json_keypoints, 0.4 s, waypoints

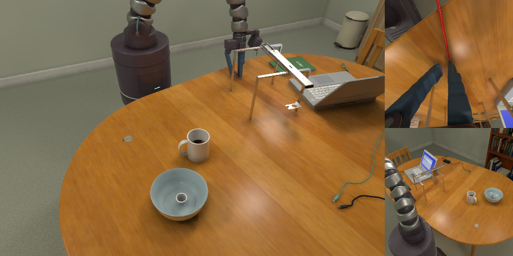R 258 440 18, 26 -4 -96, 15 99 0, 20. Camera 1309 -277 786, -68 29 -68, 40 92 0
{"arm": {"points": [226.9, 445.5, 134.0, 255.2, 420.5, 18.4, 261.4, 459.7, 18.2]}}

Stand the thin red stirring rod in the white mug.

{"arm": {"points": [207.2, 448.8, 133.8, 234.8, 423.5, 18.0, 240.9, 462.8, 17.7]}}
